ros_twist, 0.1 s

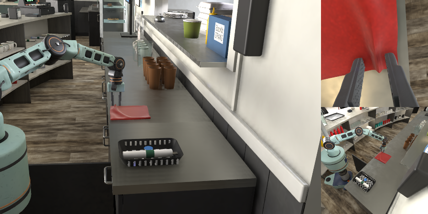R 756 9 8, -8 -9 -99, -71 70 0, 27. Camera -526 -1164 642, 77 53 -34, 58 -81 4

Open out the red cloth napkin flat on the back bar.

twist: {linear: {x: -0.007, y: 0.005, z: -0.007}, angular: {x: 0.00, y: 0.00, z: 0.00}}
gripper: {position: 0.027}
